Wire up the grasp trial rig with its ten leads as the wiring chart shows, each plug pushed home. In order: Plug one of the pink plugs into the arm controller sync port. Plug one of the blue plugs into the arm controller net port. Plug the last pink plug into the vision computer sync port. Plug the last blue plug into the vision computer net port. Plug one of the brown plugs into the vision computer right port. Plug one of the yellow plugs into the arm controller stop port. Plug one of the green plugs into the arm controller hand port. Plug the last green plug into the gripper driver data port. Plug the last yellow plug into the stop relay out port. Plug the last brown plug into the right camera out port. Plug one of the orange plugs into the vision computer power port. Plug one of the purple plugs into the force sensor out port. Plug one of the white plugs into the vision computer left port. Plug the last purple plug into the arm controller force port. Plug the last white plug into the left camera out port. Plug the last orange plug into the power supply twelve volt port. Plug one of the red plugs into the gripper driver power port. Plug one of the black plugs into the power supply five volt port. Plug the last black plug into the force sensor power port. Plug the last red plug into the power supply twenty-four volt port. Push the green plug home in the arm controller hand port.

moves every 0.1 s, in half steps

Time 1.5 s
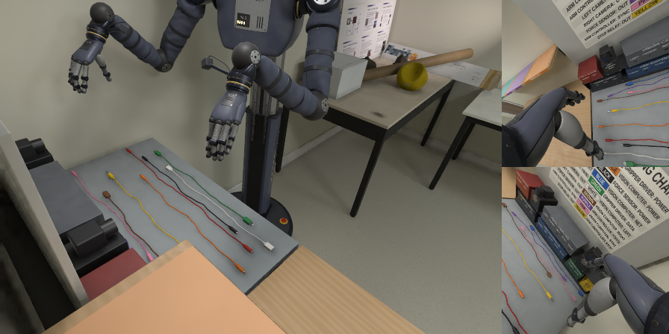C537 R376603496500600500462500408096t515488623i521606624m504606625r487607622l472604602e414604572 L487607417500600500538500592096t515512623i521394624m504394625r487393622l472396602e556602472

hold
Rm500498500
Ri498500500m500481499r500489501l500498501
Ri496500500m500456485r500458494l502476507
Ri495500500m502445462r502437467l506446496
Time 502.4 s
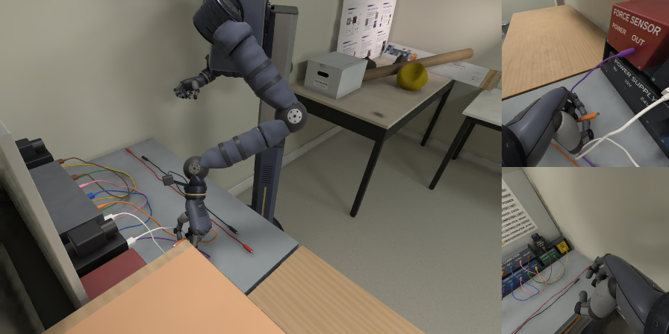C537 R436643564489553416401500514015t517525606i518568607m506544574r490540566l479539559e542608586 L459678390452586481435480573001t518466606i519443608m506457568r490459561l479460555e533600446

L474522460506490502500
L474522460504492501500
L474520458504492501500
L477516456502494501500
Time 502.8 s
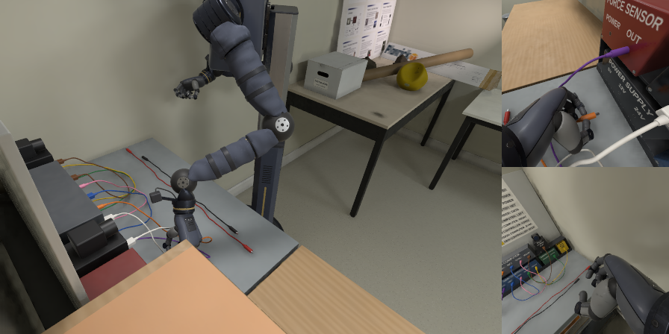C537 R436643564489553416401500514015t517525606i518568607m506544574r490540566l479539559e542608586 L453683381452586481430477568001t518466606i519443608m506457568r490459561l479460555e524605441

L484512454502496501500e467506468
L488510451
L491508456500498500500
L495506465
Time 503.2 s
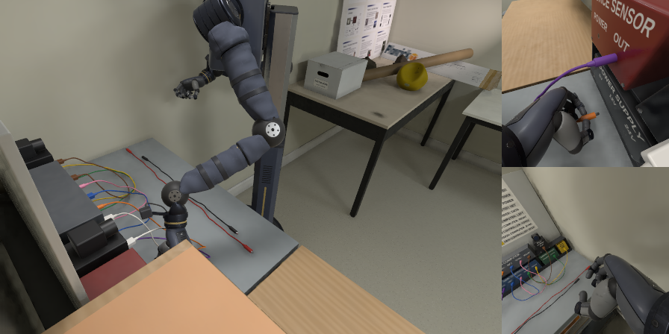C537 R436643564489553416401500514015t517525606i518568607m506544574r490540566l479539559e542608586 L450685371452586480429476566001t518466606i519443608m506457568r490459561l479460555e518606435

L497504474
L498500483
L500500492
hold
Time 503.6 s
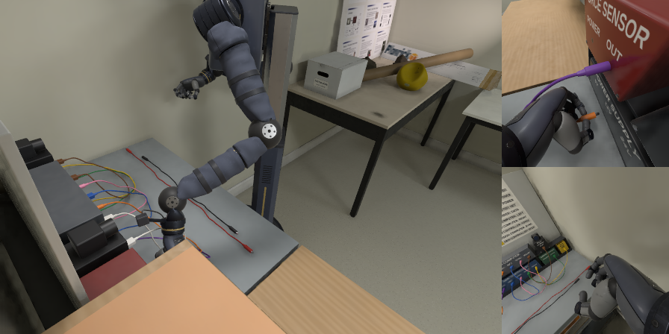C537 R436643564489553416401500514015t517525606i518568607m506544574r490540566l479539559e542608586 L450686367453586480429476566001t518466606i519443608m506457568r490459561l479460555e516607433

hold
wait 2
L500500500498500499500
L497500497496502499500
L495500495493502496500
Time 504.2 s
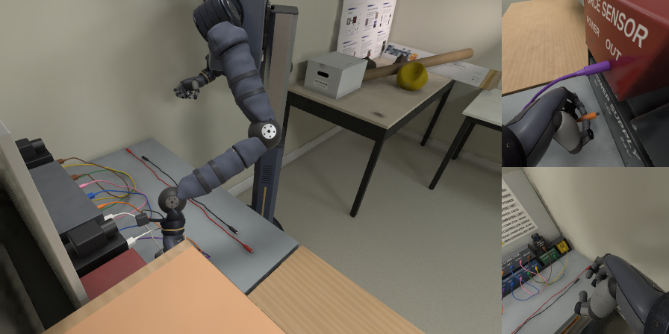C537 R436643564489553416401500514015t517525606i518568607m506544574r490540566l479539559e542608586 L449686366453586479429477567001t518466606i519443608m506457568r490459561l479460555e515607434

L493500494491502495500
L493502494491500495500
L493502494491500495500
L495500496491502495500
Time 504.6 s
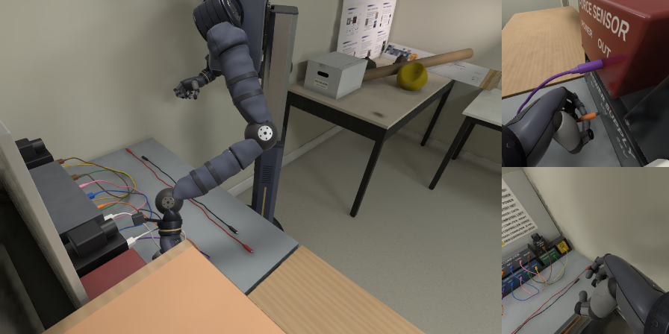C537 R436643564489553416401500514015t517525606i518568607m506544574r490540566l479539559e542608586 L448686365456586474429484569001t518466606i519443608m506457568r490459561l479460555e513608434

L497500497
L499500498496500499500e497498495
hold
hold
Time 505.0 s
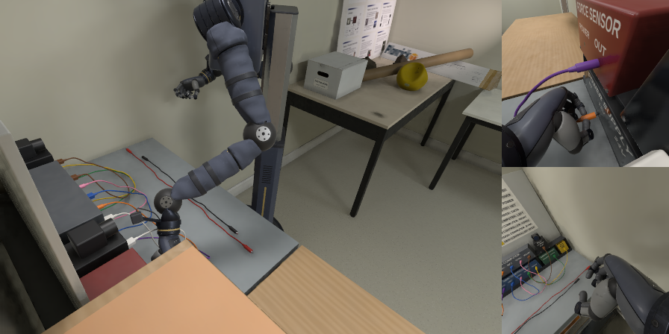C537 R436643564489553416401500514015t517525606i518568607m506544574r490540566l479539559e542608586 L448686364457586471429488570001t518466606i519443608m506457568r490459561l479460555e512608434

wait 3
L498498499
hold
L497498497
L497498497
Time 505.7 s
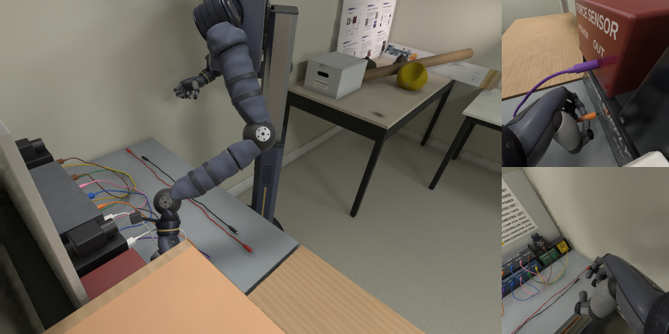C537 R436643564489553416401500514015t517525606i518568607m506544574r490540566l479539559e542608586 L447686364457585471429488570001t518466606i519443608m506457568r490459561l479460555e512608433

L497500497
L497500497
L497500497
L497500497
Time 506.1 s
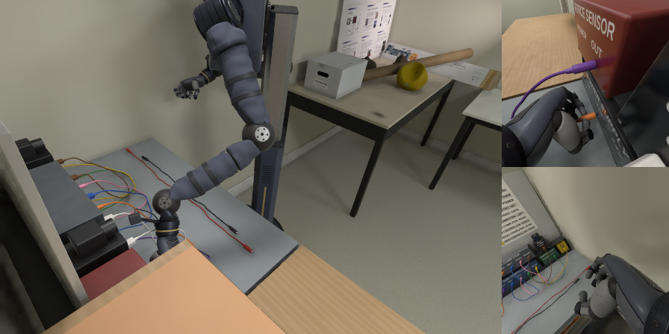C537 R436643564489553416401500513015t517525606i518568607m506544574r490540566l479539559e542608586 L447686363457586471429488569001t518466606i519443608m506457568r490459561l479460555e511609433

L497500497
L497498497
L495500495
Lt500498499i500504498r500499499l500500499
